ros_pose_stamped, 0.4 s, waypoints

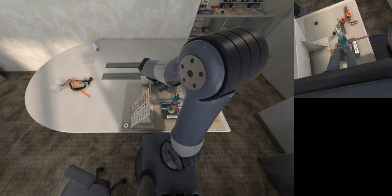R 397 11 339, 1 -64 -77, -100 -1 -1, 18. Base. Head 0 56. Camera 11 153 818, 56 0 -83, 0 -100 0
pose: {position: {x: 0.3965, y: 0.0108, z: 0.3391}, orientation: {x: 0.666, y: -0.663, z: 0.244, w: 0.239}}
gripper: {position: 0.0177}
base: {forward: 0.0000, left: 0.0000, turn_left: 0.000}
head: {pan: -0.002, tilt: 0.979}

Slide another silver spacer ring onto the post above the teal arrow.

pose: {position: {x: 0.3637, y: 0.1089, z: 0.3560}, orientation: {x: 0.672, y: -0.661, z: 0.239, w: 0.232}}
gripper: {position: 0.0217}
base: {forward: 0.0000, left: 0.0002, turn_left: 0.000}
